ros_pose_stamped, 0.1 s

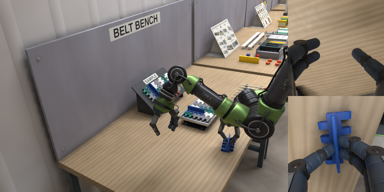R 343 68 860, 0 0 -100, -98 -21 0, 1, tips 0 -9 145, 12 9 146, -12 9 146. L 528 338 1021, 0 0 -100, 43 90 0, 50, tips 0 34 146, 12 -33 147, -12 -33 147. Base. Camera 36 1111 1641, 54 -71 -45, -82 -57 -8
right_pose: {position: {x: 0.3432, y: 0.0680, z: 0.8604}, orientation: {x: -0.779, y: 0.628, z: 0.000, w: 0.000}}
right_gripper: {position: 0.0007}
right_thumb: {thumb_x: 0.0000, thumb_y: -0.0086, thumb_z: 0.1451}
right_index: {index_x: 0.0115, index_y: 0.0092, index_z: 0.1464}
right_middle: {middle_x: -0.0115, middle_y: 0.0091, middle_z: 0.1464}
left_pose: {position: {x: 0.5280, y: 0.3382, z: 1.0211}, orientation: {x: 0.219, y: 0.976, z: -0.002, w: 0.002}}
left_gripper: {position: 0.0502}
left_thumb: {thumb_x: 0.0000, thumb_y: 0.0342, thumb_z: 0.1456}
left_index: {index_x: 0.0115, index_y: -0.0331, index_z: 0.1468}
left_middle: {middle_x: -0.0115, middle_y: -0.0331, middle_z: 0.1466}
base: {forward: 0.0000, left: 0.0000, turn_left: 0.000}

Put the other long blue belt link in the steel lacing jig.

right_pose: {position: {x: 0.3434, y: 0.0678, z: 0.8638}, orientation: {x: -0.776, y: 0.631, z: 0.000, w: 0.000}}
right_gripper: {position: 0.0000}
right_thumb: {thumb_x: 0.0000, thumb_y: 0.0070, thumb_z: 0.1368}
right_index: {index_x: 0.0115, index_y: -0.0029, index_z: 0.1417}
right_middle: {middle_x: -0.0115, middle_y: -0.0030, middle_z: 0.1416}
left_pose: {position: {x: 0.5276, y: 0.3380, z: 1.0215}, orientation: {x: 0.219, y: 0.976, z: -0.002, w: 0.002}}
left_gripper: {position: 0.0501}
left_thumb: {thumb_x: 0.0000, thumb_y: 0.0342, thumb_z: 0.1455}
left_index: {index_x: 0.0115, index_y: -0.0332, index_z: 0.1467}
left_middle: {middle_x: -0.0115, middle_y: -0.0332, middle_z: 0.1465}
base: {forward: -0.0001, left: 0.0001, turn_left: 0.000}
